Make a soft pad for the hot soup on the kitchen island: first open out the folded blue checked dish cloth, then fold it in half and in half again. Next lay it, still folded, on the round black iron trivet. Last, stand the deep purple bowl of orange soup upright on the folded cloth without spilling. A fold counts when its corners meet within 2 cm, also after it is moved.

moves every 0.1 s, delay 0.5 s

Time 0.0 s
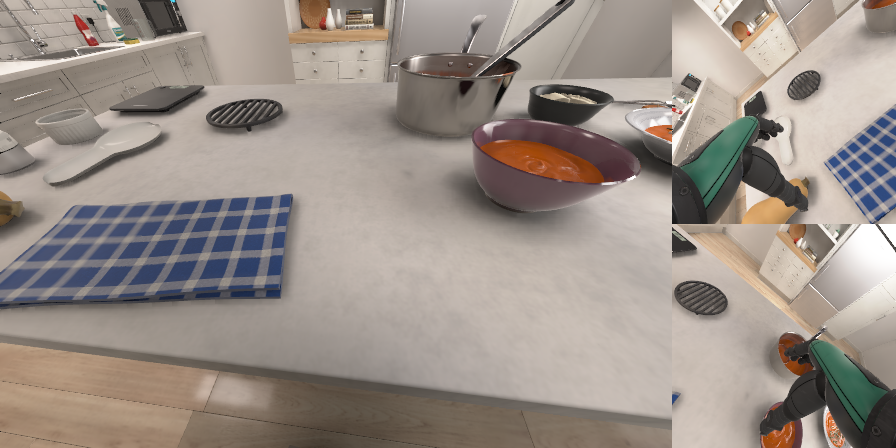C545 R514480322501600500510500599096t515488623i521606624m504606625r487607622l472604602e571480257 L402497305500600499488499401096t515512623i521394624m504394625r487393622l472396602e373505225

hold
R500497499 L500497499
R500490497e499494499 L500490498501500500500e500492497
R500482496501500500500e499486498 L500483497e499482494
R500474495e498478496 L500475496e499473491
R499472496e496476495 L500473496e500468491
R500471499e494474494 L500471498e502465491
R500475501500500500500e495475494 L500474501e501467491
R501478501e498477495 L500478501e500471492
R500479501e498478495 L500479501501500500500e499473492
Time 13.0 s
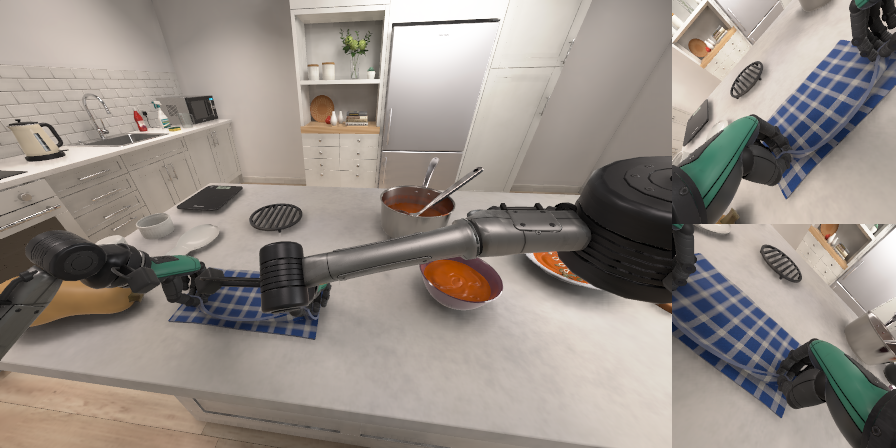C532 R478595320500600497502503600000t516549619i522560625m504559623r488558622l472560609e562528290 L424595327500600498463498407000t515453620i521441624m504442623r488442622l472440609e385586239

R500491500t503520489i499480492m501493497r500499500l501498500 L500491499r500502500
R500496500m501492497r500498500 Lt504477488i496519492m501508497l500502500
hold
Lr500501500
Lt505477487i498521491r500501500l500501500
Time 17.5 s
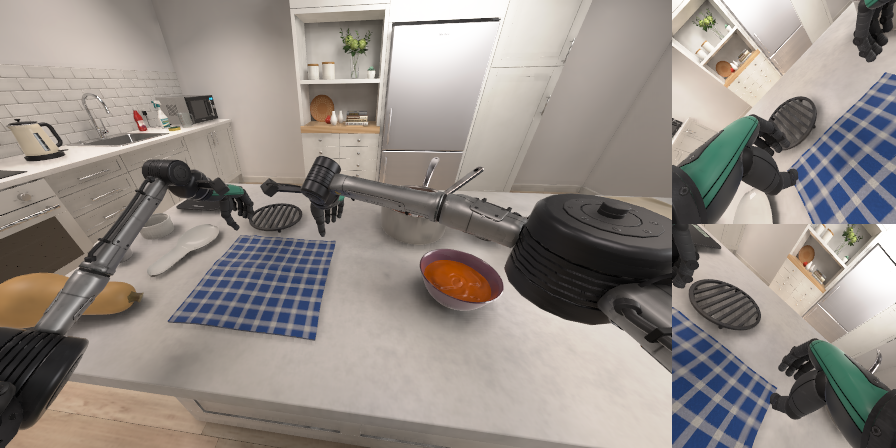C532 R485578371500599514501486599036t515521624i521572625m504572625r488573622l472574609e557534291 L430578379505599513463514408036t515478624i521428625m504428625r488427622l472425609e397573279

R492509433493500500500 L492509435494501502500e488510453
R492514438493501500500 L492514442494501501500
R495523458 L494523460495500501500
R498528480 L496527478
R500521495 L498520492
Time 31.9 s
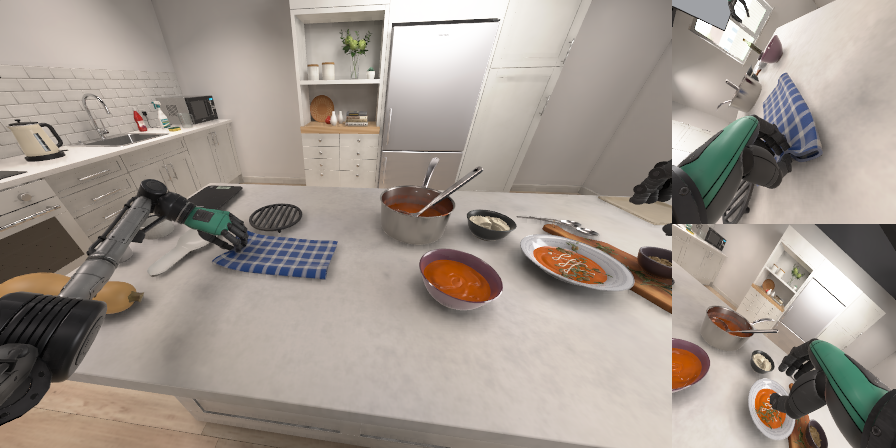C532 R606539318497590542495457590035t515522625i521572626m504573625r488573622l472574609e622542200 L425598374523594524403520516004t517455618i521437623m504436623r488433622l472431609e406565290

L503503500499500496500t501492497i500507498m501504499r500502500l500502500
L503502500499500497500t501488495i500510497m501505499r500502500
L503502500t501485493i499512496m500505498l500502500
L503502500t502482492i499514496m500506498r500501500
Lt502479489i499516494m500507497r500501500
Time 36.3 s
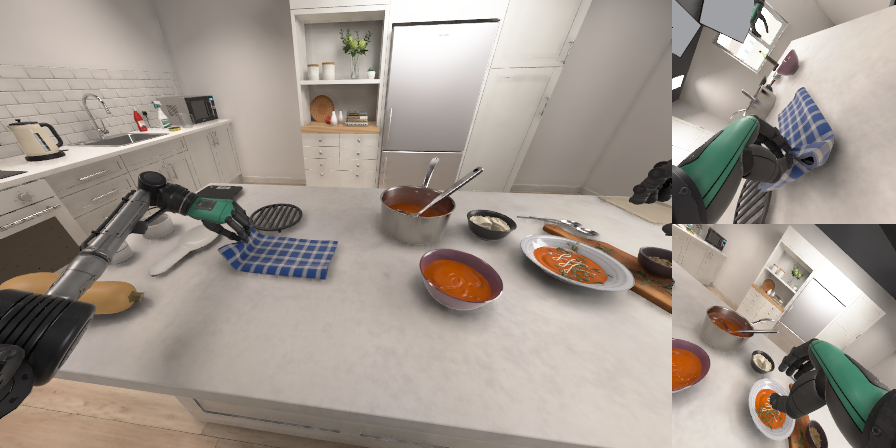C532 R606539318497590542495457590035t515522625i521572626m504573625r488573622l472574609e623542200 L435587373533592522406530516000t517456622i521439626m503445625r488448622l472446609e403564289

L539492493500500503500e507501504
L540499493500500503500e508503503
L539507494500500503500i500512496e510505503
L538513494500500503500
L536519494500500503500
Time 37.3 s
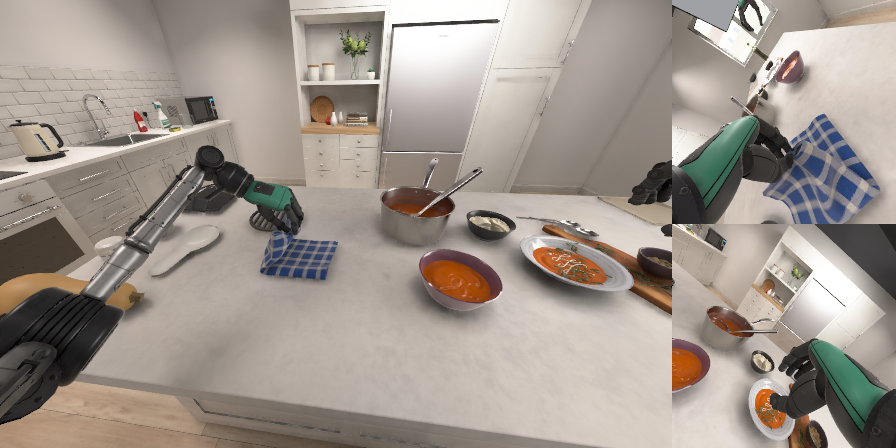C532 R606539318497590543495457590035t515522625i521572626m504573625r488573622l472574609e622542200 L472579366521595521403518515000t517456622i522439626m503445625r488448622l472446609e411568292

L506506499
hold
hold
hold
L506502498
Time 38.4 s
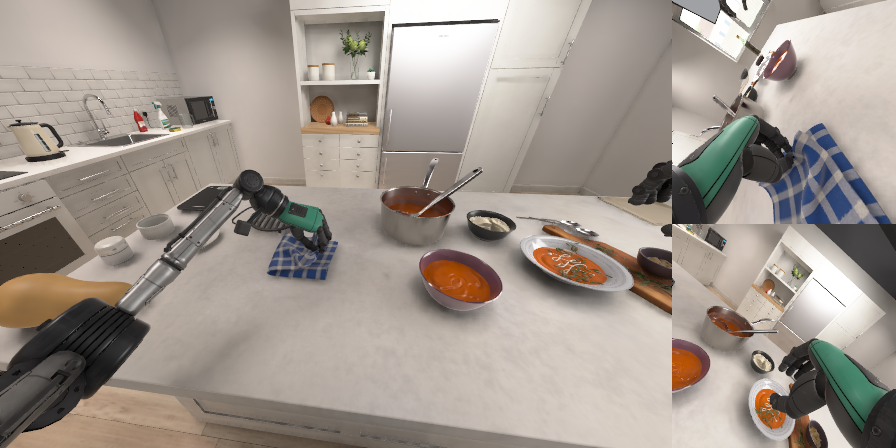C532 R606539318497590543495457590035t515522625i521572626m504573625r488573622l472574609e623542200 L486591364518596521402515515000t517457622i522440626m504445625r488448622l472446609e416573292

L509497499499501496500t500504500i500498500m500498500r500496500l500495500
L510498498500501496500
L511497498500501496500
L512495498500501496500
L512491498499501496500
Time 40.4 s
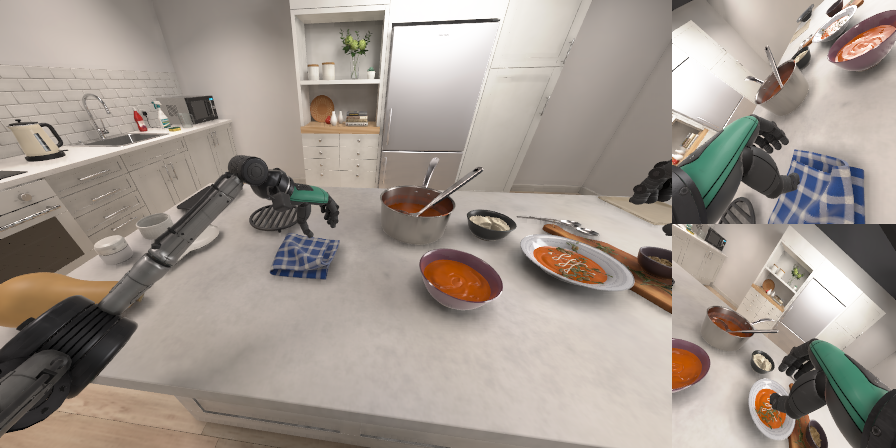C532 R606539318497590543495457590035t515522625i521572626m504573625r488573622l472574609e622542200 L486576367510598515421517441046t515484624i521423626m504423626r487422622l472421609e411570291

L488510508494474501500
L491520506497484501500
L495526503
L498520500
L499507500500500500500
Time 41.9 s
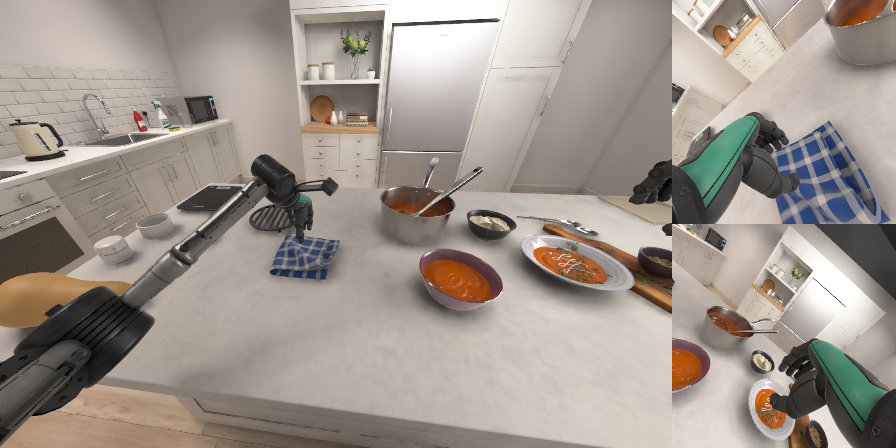C532 R606539318497590542495457590035t515522625i521572626m504573625r488573622l472574609e622542200 L476585374500600500483500401044t515483624i521424626m504424626r488423622l472422610e416570294

L508500499504535499500i500499500
L509500499504535499500m500499500
L509500498505535499500
L508500498505535499500
L508500499504535499500
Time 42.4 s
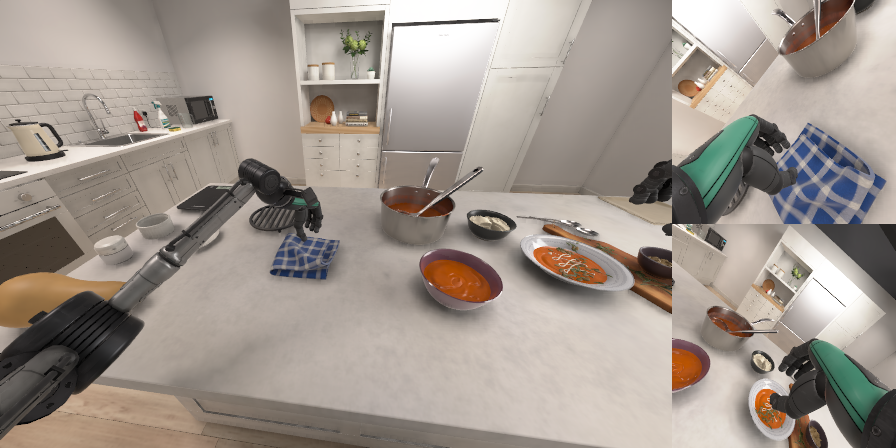C532 R606539318497590543495457590035t515522625i521572626m504573625r488573622l472574609e623542200 L480585373502600506436506423027t516473623i521432625m504430625r488429622l472427609e413570292

L508500499504535500500
L507500499504536500500
L505502499504534499500
L505508499503524499500
L505514499502513500500
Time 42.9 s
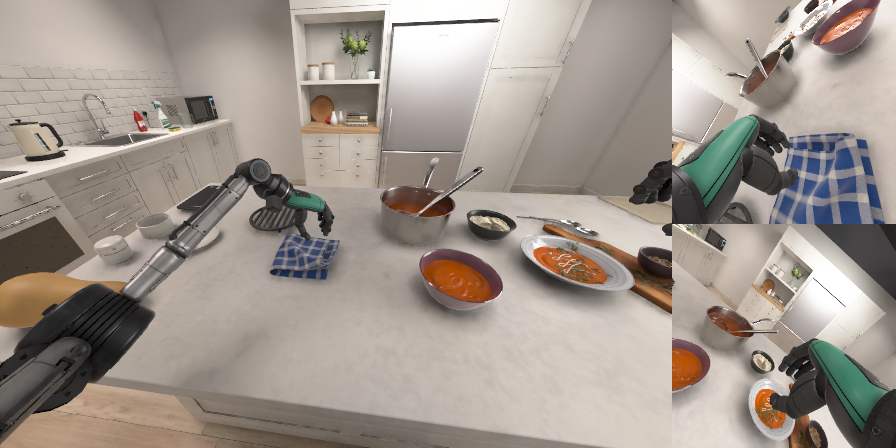C532 R606539318497590543495457590035t515522625i521572626m504573625r488573622l472574609e623542200 L485585373509599510404512475033t515477624i521430625m504429625r488429622l472427609e419567296

L503511500
L501504500
hold
L499500500500500500500
hold
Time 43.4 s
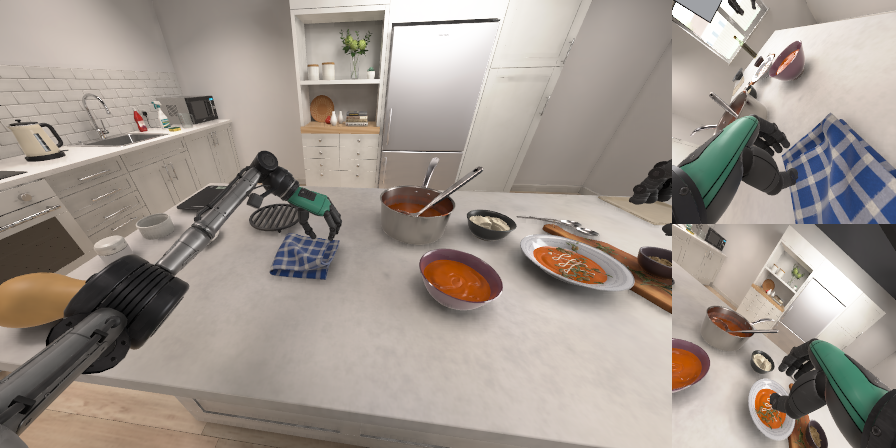C532 R606539318497590542495457590035t515522625i521572626m504573625r488573622l472574609e622542200 L488588372515598510403513523033t515477624i521429625m504429625r488429622l472427610e430561301

hold
L500500500
L500505500
L499509499
L499508499
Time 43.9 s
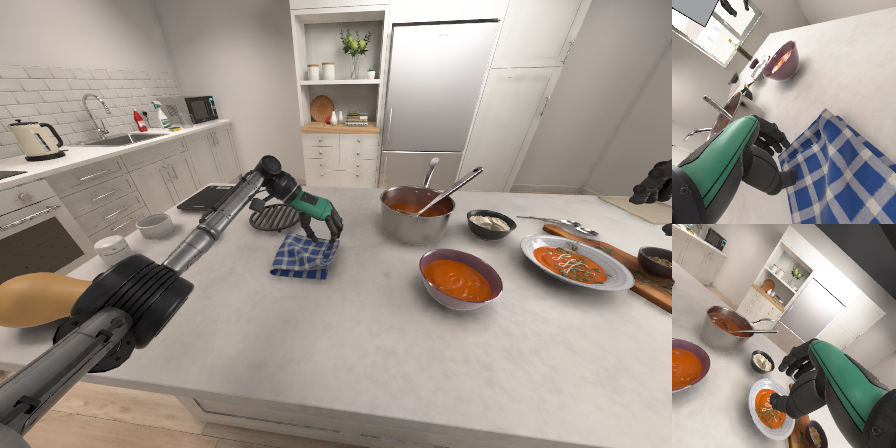C532 R606539318497590542495457590035t515522625i521572626m504573625r488573622l472574609e622542200 L488589372515598510404512524033t515477624i521429625m504429625r488429622l472427610e431561301

L500504500
L500502500
L500501500
L500501500
L500501500
L500501500
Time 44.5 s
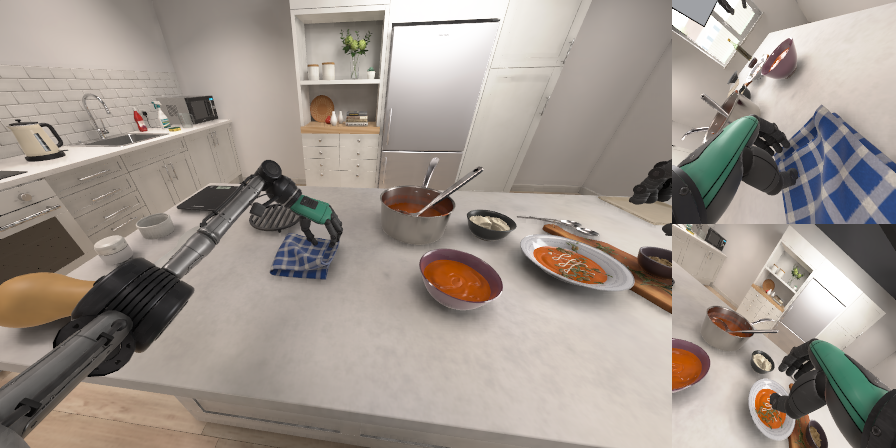C532 R606539318497590542495457590035t515522625i521572626m504573625r488573622l472574609e623542200 L488592372515598510404512524033t515477624i521429625m504429625r488429622l472427609e430563300

hold
hold
hold
L500500500
L500501500
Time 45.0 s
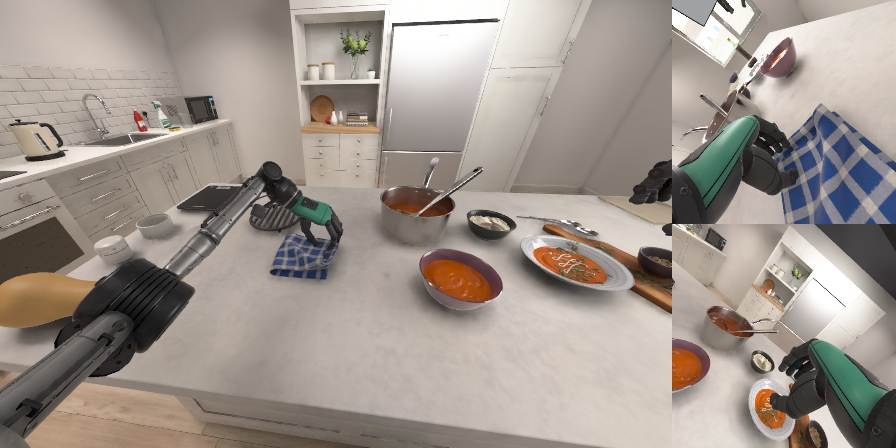C532 R606539318497590542495457590035t515522625i521572626m504573625r488573622l472574609e622542200 L488593373515598510404512524033t515477624i521429625m504429625r488429622l472427610e431563300

L500502500
hold
hold
L500500500
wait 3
L501501500
hold
L500501500
L500501500
hold
hold
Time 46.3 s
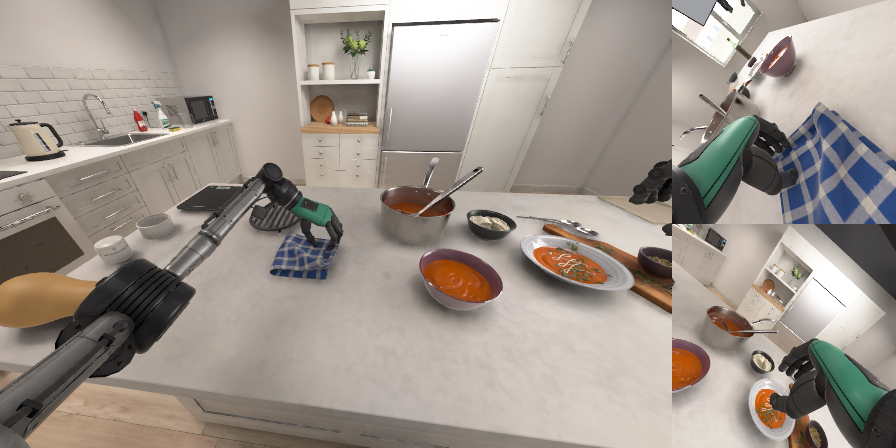C532 R606539318497590543495457590035t515522625i521572626m504573625r488573622l472574609e622542200 L488593373515598510404512524033t515477624i521429625m504429625r488429622l472427609e431563300

Lt499500501
hold
hold
L500501500
hold
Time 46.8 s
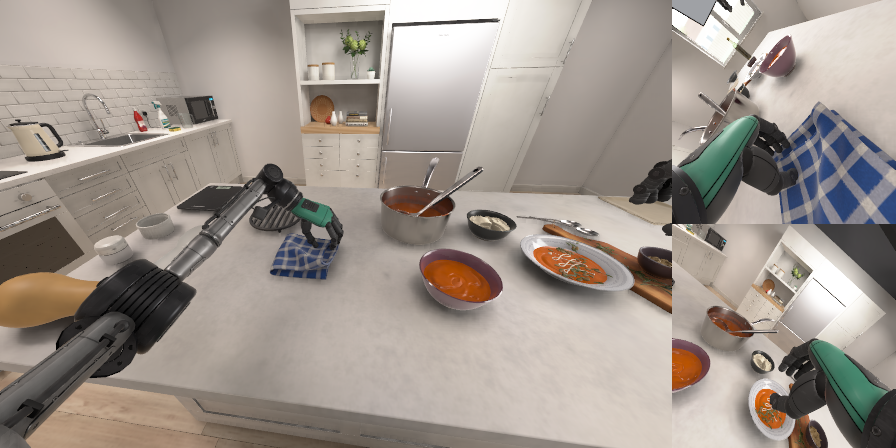C532 R606539318497590543495457590035t515522625i521572626m504573625r488573622l472574609e622542200 L489594373515598510404512524033t515477624i521429625m504429625r488429622l472427609e431563300

Lt500500499
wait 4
L499500501t500499500i500501500r500504500l500504500
L497500501500500499500t501487497i500507498m500503499r500506500l500506500
L496500501500500498500t502475492i499514496m500507498
L496501500500500497500t504467487i499518494m500510497r500503500l500503500
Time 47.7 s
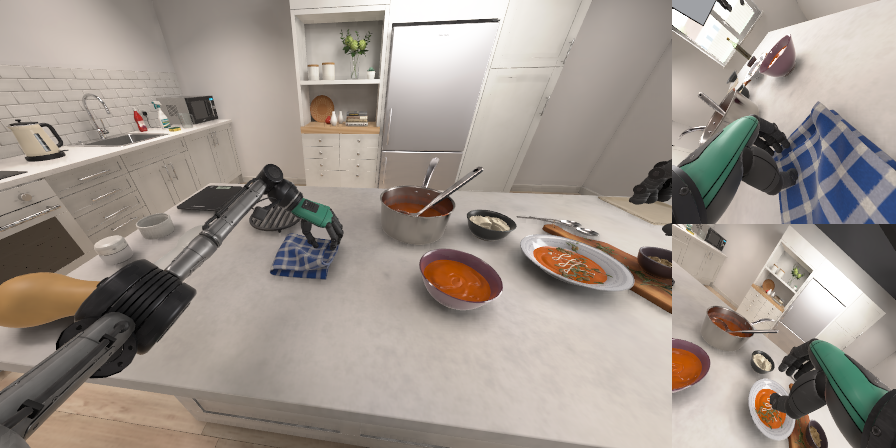C532 R606539318497590543495457590035t515522625i521572626m504573625r488573622l472574609e622542200 L489594373515598510404512524033t515477624i521429625m504429625r488429622l472427610e431563300

L496500501500500497500i499514496m500509498r500503500l500503500
L496499501499500497500t502483493i500512497m500506499r500504500l500504500
L496499501499500497500t502483493i500514496m500505499r500504500l501504500
L496500500t502482492i500515495m500505499r500504500l501504500
L496500500t502481491i499517494m500506499r500504500l500504500
L497499500500501501500t502480490i499518494m501507498r500504500l500504500
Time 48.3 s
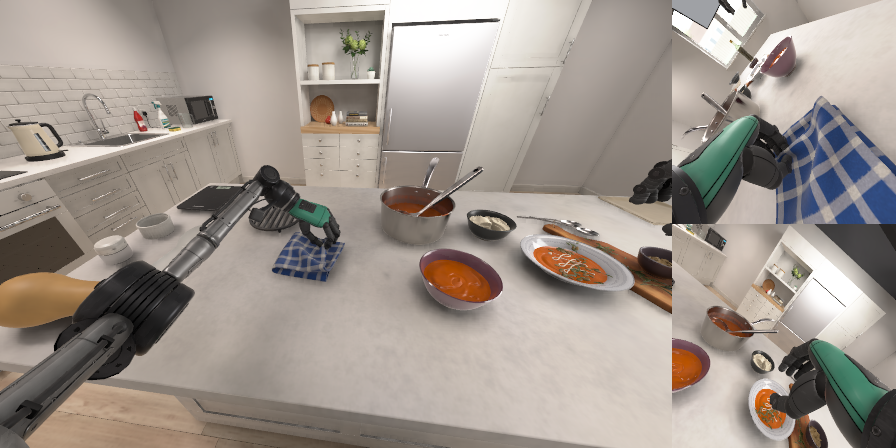C532 R606539318497590542495457590035t515522625i521572626m504573625r488573622l472574609e623542200 L487594373518598510404516524002t516456618i520440623m504439622r488435622l472433610e430564300

L499499500501501502500r500503500l500503500
L500499500501500503500t502479489i499519493m501507498r500503500l500503500
Lt502478489i499519493
L500498500500500502500t502477488i499520492m500508497r500502500l500502500
L500496500m500508497r500502500l500502500
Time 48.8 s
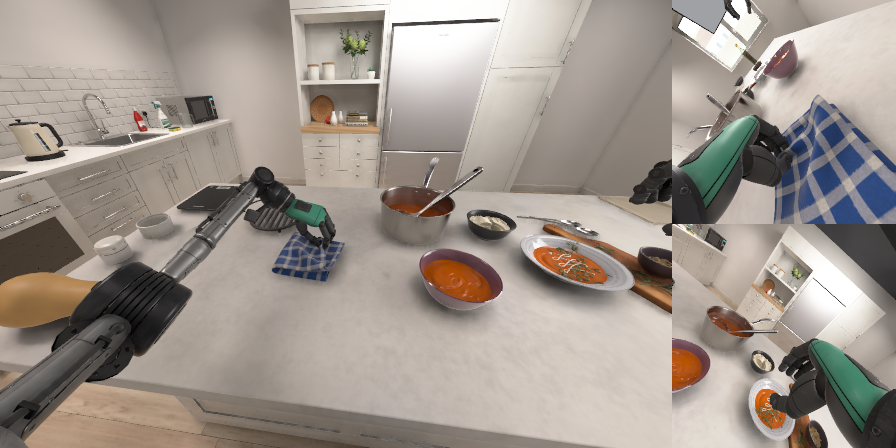C532 R606539318497590543495457590035t515522625i521572626m504573625r488573622l472574609e623542200 L485594373521597509405518524000t517455620i521440625m504441623r488442622l472440610e430563300

L501494500i499521492
L500492500t502476488m500508497
L500491500t502476487r500501500l500501500
L500493500t501475487i494521491m500508497r500502500l500502500
hold
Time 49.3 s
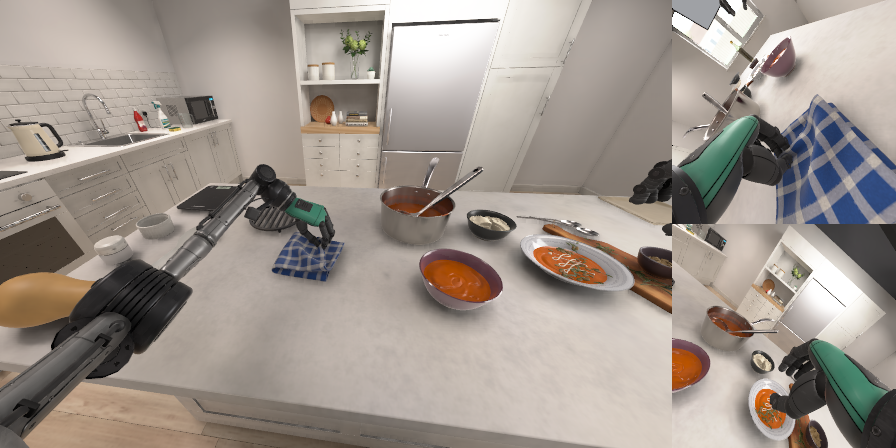C532 R606539318497590542495457590035t515522625i521572626m504573625r488573622l472574609e622542200 L485593374517598510404514524000t517455621i521440625m504442624r488446622l472444610e430563300

Lt502475486i497522491m501507497
Li502523491
Lr500501500
Lt498474486l500501500
Lm500505498
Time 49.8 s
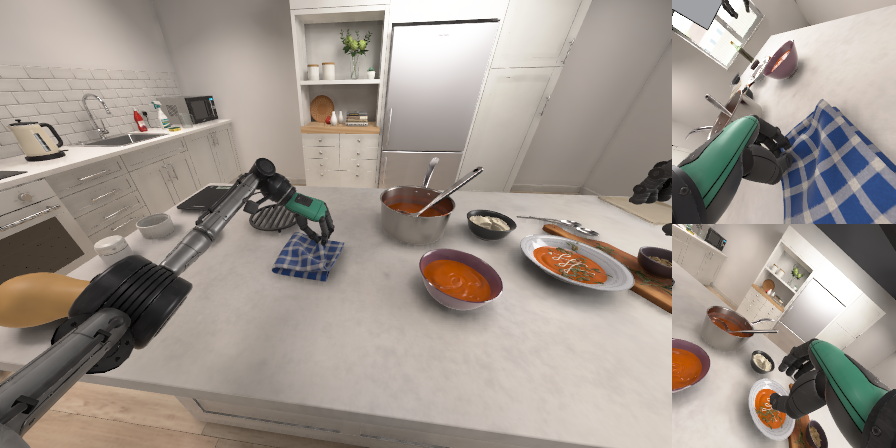C532 R606539318497590543495457590035t515522625i521572626m504573625r488573622l472574609e622542200 L485590374517598510404514524000t517455621i517440626m503446623r488448622l472446610e430561301

L500497500
L502493502501499500500t498473486r500501500
L503490503502499499500t498473485i494524490l500501500
L505490503
L505493503502500500500m501506498r500501500
L504495503t501473485i498526490
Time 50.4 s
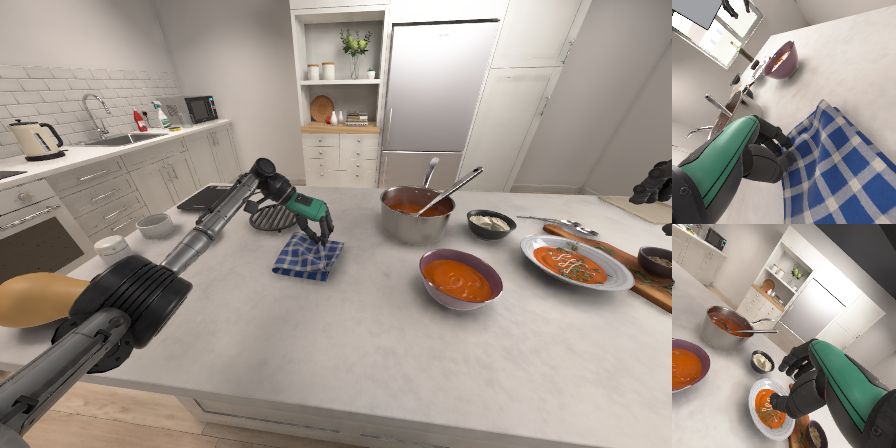C532 R606539318497590542495457590035t515522625i521572626m504573625r488573622l472574609e622542200 L485590374517598510404514524000t522455622i526440626m504449623r488449622l472447610e430561301

L503498501501500500500
L501498500t501472484i498526489m501506497r500501500l501501500
Lm501506497
Lt500471484l500501500
L500500500
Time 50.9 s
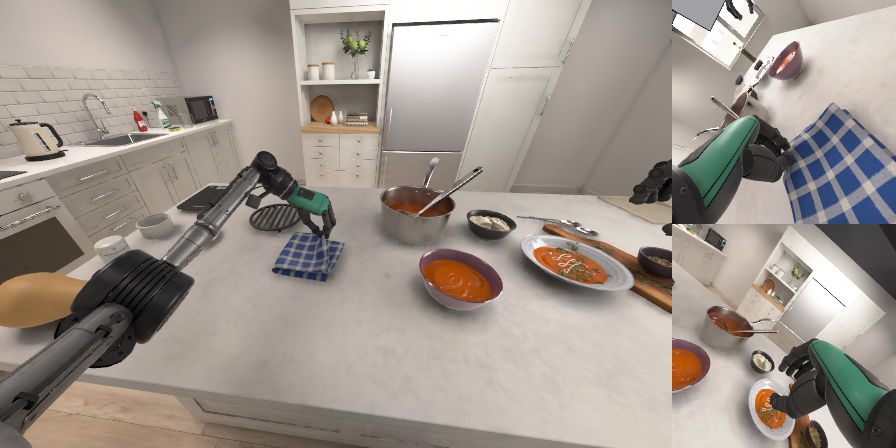C532 R606539318497590543495457590035t515522625i521572626m504573625r488573622l472574609e622542200 L487586375518598513404514524000t519455622i521440627m504449623r488451622l472448610e431559302

L502500500
L505500499
L507500499m500507496
L508500499
L507499499
hold
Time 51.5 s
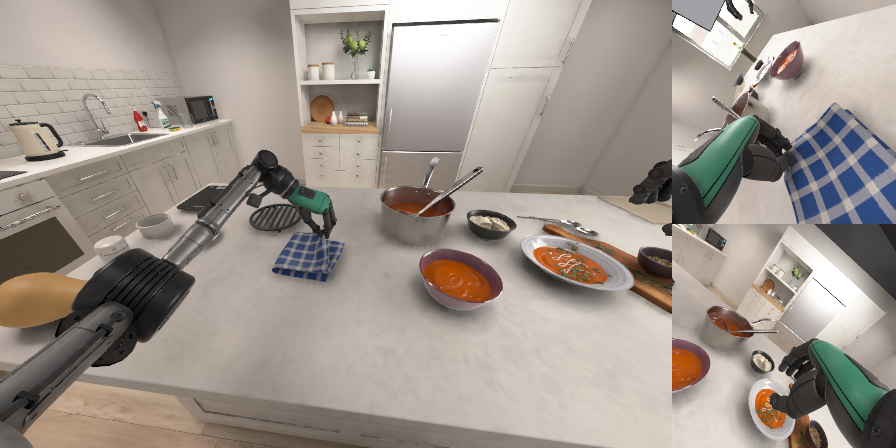C532 R606539318497590542495457590035t515522625i521572626m504573625r488573622l472574609e622542200 L488586375518597513404514524000t521455622i523441627m505449624r488451622l472449610e432559302

hold
L500500500
hold
L500502500
L501506500
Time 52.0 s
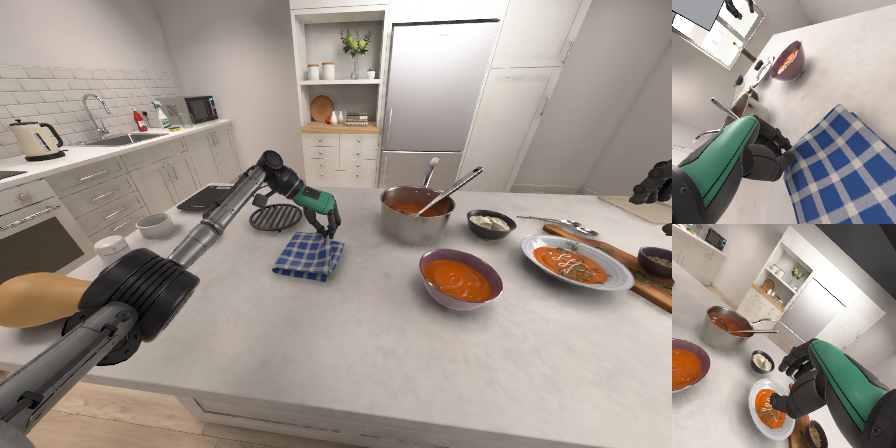C532 R606539318497590542495457590035t515522625i521572626m504573625r488573622l472574609e622542200 L491586375518598513404514524000t521455623i523441627m504449624r488451622l472450610e433559302

L501510500500500499500
L501512499
L500512499
L500510500
L501507500t499474486i496523490m501504497r500499500l500499500
Lt497493496i497509496m500493500r499488501l497489501
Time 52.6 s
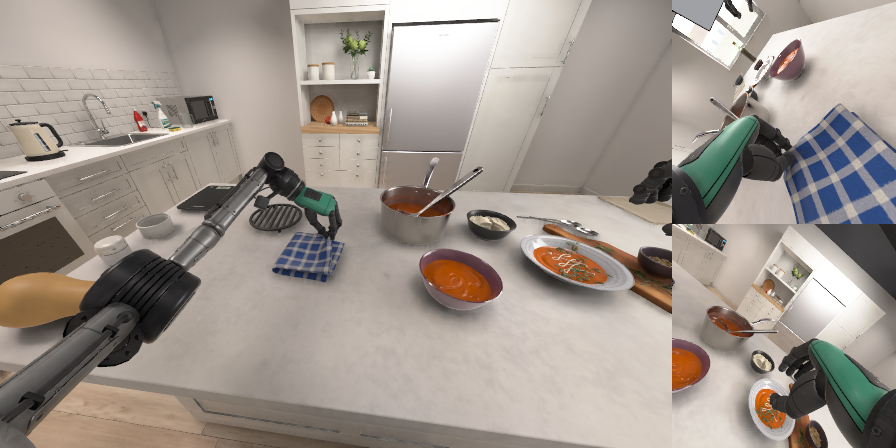C532 R606539318497590543495457590035t515522625i521572626m504573625r488573622l472574609e622542200 L492588375518597514404515524000t520455622i523441627m504449624r488451622l472450610e433560302

L501500499500500499500t494518502i496490499m500484501r499478501l498481501
L502499499499500498500t493528502i496484499m500480502r500476500l500478500
L502499499499500497500t496530502i498481499m500484501r501486499l502482499
L503498500499500497500t498516500i499489499m500488500r501491499l502491499
L502499500500500497500t500505500i499497499l501495499
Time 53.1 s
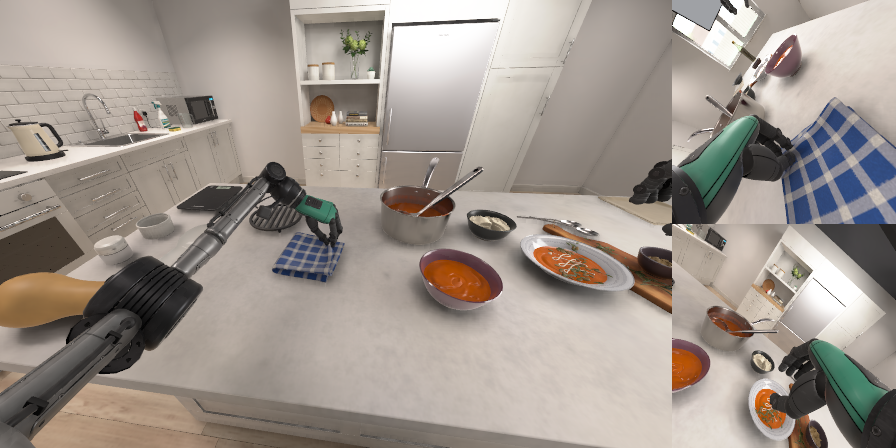C532 R606539318497590542495457590035t515522625i521572626m504573625r488573622l472574609e622542200 L492593375519597513404515524000t522455622i526440627m504448623r487448622l471446610e433562301

L503498499500500497500i500501500m500497500
L502498499499500497500t500499500
L502495499499500497500
L501490499
L498480499500500499500
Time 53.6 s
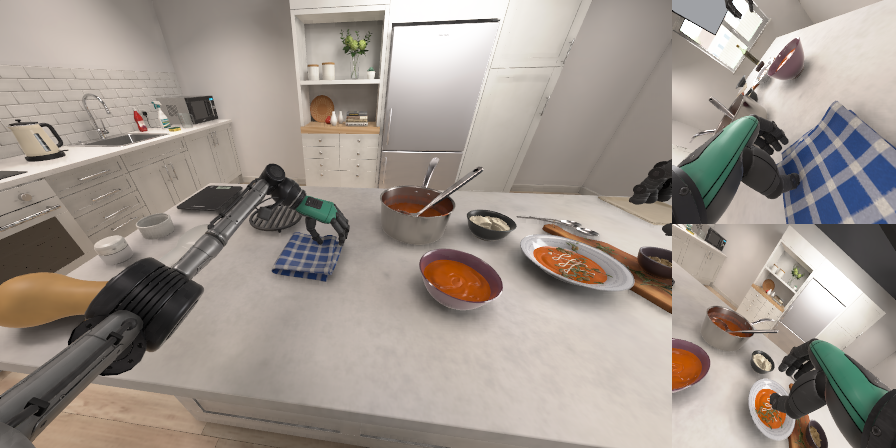C532 R606539318497590542495457590035t515522625i521572626m504573625r488573622l472574609e622542200 L493592375523597512405520524047t515485624i521422625m504423625r488423622l472422610e434563301

L496476500499493500500
L495484499496481501500
L494495498494471502500e471519488
L493498499494467502500
L492498499494466503500
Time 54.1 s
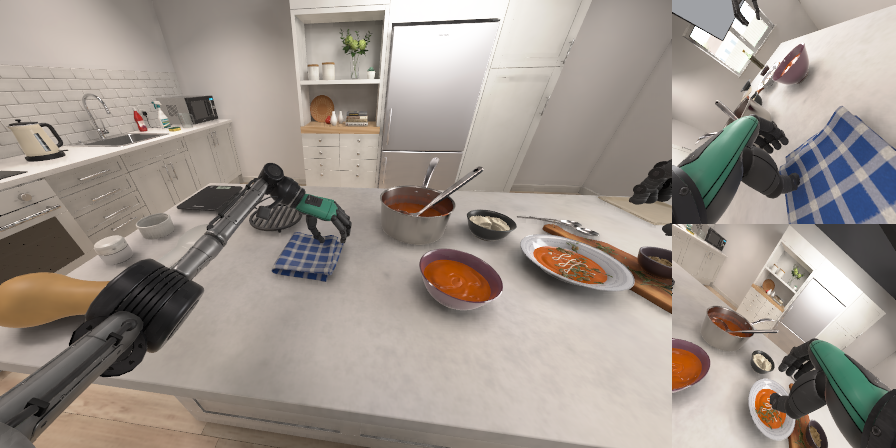C532 R606539318497590542495457590035t515522625i521572626m504573625r488573622l472574609e622542200 L494588374527596511406524523046t515484624i521423625m504423625r488422622l472420609e433562301

L492499499493466503500
L492499498493466502500
L491499499493466502500
L490499499493466503500
L491499499493466503500
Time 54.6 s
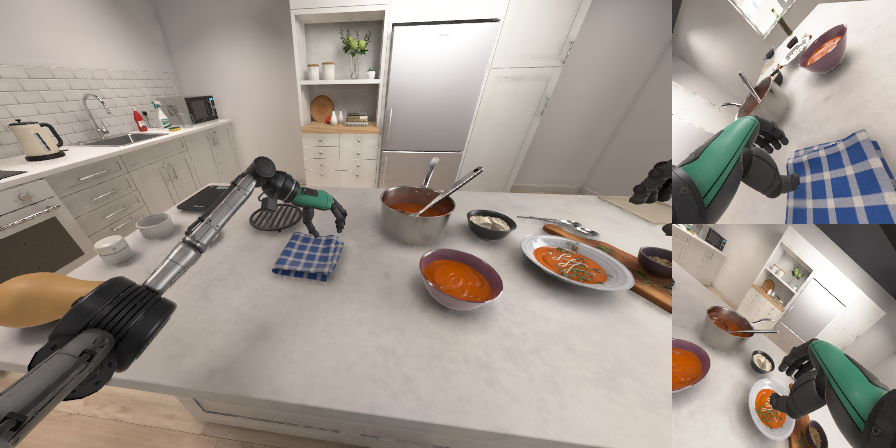C532 R606539318497590542495457590035t515522625i521572626m504573625r488573622l472574609e623542200 L490584374517598513405520476046t515484624i521423625m504423625r488422622l472420609e421569296

L492499499494466503500
L494499500494466503500
L494501500494471502500
L494504500495479501500
L494505499497487501500
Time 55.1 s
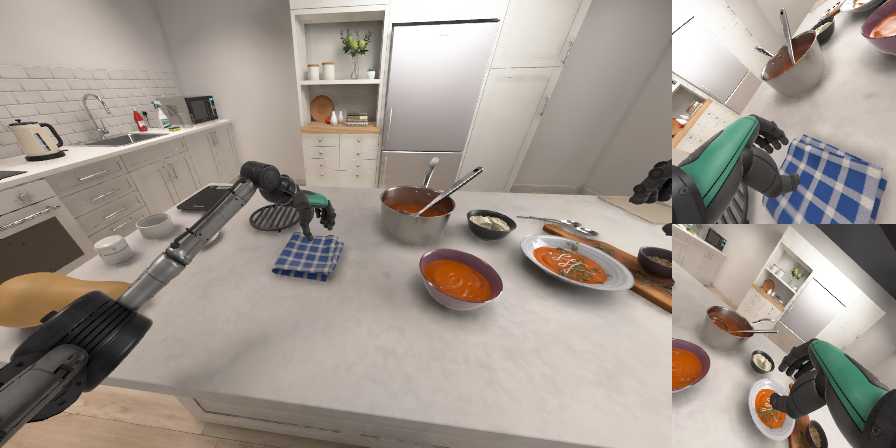C532 R606539318497590543495457590035t515522625i521572626m504573625r488573622l472574609e623542200 L485583373506600508435510425046t515484624i521423625m504423625r488422622l472420609e416571293

L497503499
hold
hold
hold
L501500500501506500500t500495500i500505500m500505500r500505500l501505500
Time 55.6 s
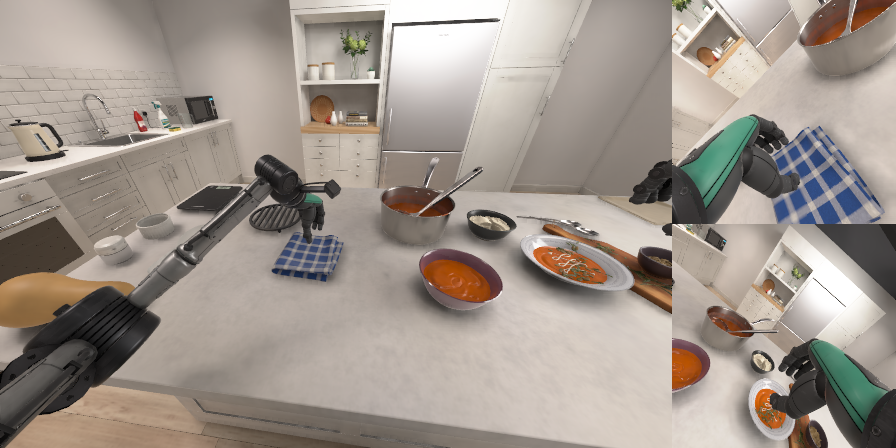C532 R606539318497590542495457590035t515522625i521572626m504573625r488573622l472574609e622542200 L482585373501600500473500404046t515484624i521423625m504423625r488422622l472420609e418570294

L503499500502514500500
L506499500504522500500t500495500i500505500m500505500r500505500l500505500
L508500499505528500500t500496500i500504500m500505500r500505500l500504500
L509501499505531500500t500496500i500503500
L509500499505532500500i500503500m500501500l500502500
L509499500505532499500t501487497i500508498m500503499
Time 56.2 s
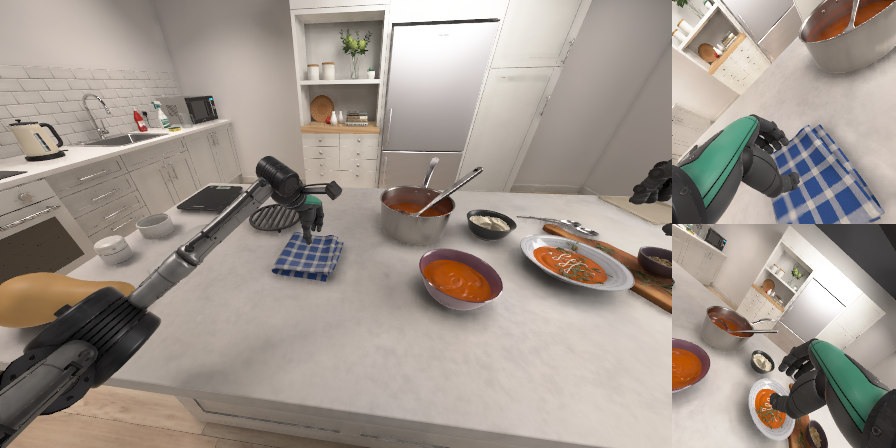C532 R606539318497590542495457590035t515522625i521572626m504573625r488573622l472574609e622542200 L482585373500600501466501406039t515481624i521427625m504426625r488426622l473424609e418570294

L509499500505532499500t500497500i500502500m500501500
L508499499505531499500t500502501i500498501m500500501
L508499499505531500500t499506501i500496501m500499501
L508499500506532500500
L508500500506532500500
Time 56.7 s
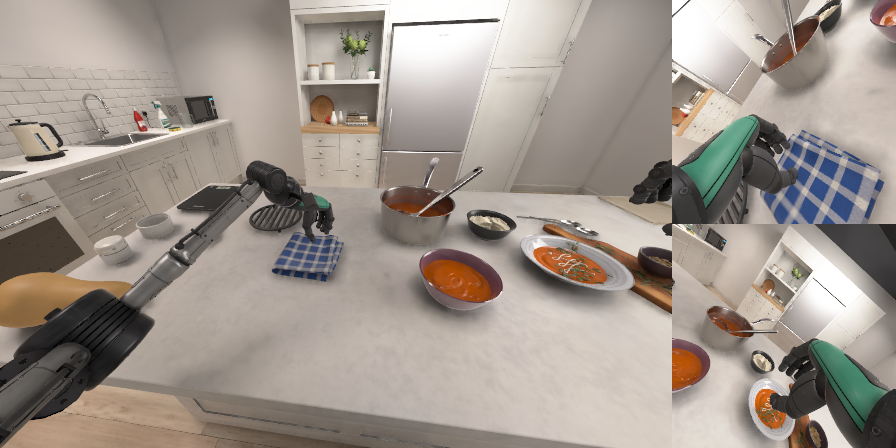C532 R606539318497590543495457590035t515522625i521572626m504573625r488573622l472574609e622542200 L487585373503600509423509437026t515473624i521434625m504431625r488431622l472428609e417570294

L507501500505532500500
L506502499505530500500
L505507499504521500500
L505513500502512500500
L503511500
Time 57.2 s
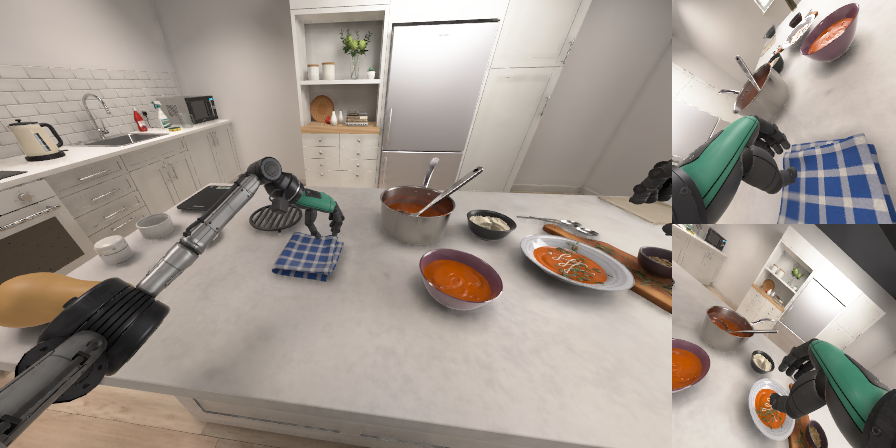C532 R606539318497590543495457590035t515522625i521572626m504573625r488573622l472574609e622542200 L491585373511598515402513488029t515475624i521432625m504431626r488431622l472429609e423567297

hold
hold
hold
L499506500
L499511500
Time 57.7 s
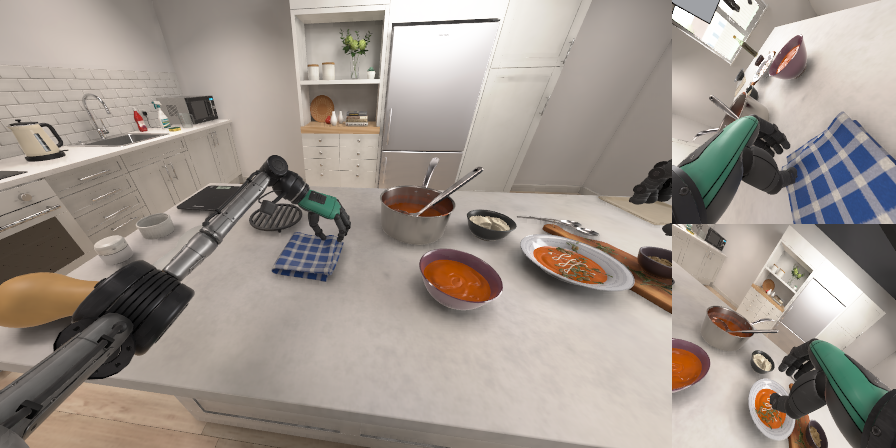C532 R606539318497590542495457590035t515522625i521572626m504573625r488573622l472574609e622542200 L494589373516597516403513521029t515475624i521431625m504431626r488431622l472429609e431563300

L499513500
L500509500501500499500t500497500i500502500m500502500r500503500l500503500
L499505500500500498500t500496499m500502499r500507500l500507500
L497501500500500498500t501488498i500506499m500504499
L496500501499500497500t500497500i500504500m500504500r500502500l500502500
L496500501499500497500t501495499i500504499m500502500r500502500l500503500
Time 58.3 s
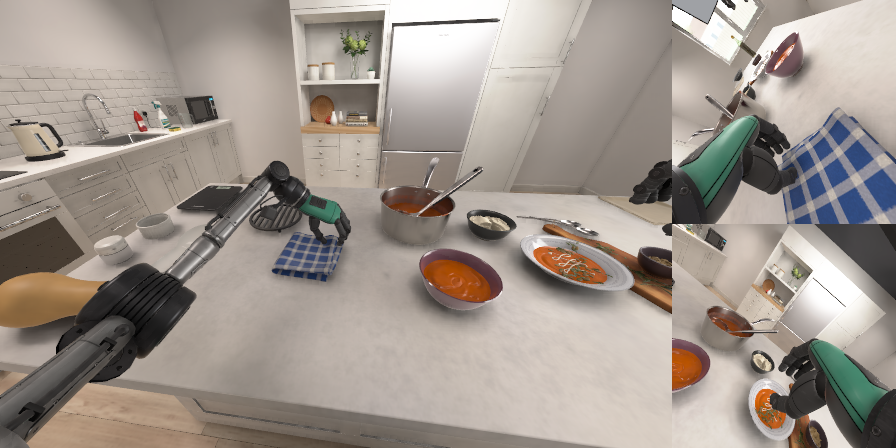C532 R606539318497590542495457590035t515522625i521572626m504573625r488573622l472574609e622542200 L494592373516597516403513520029t515475624i521431625m504431626r488431622l472429609e431565300

L496500501499500496500t502483494i500510497m500505498r500503500l500504500
L496500501500500497500t503471487i499517493m500509496r500504500
L496500500t503474488i499515494l500502500
L497500500500500501500m500506498r500502500l500502500
L497499500500500502500t503480490i500515495r500503500l500503500
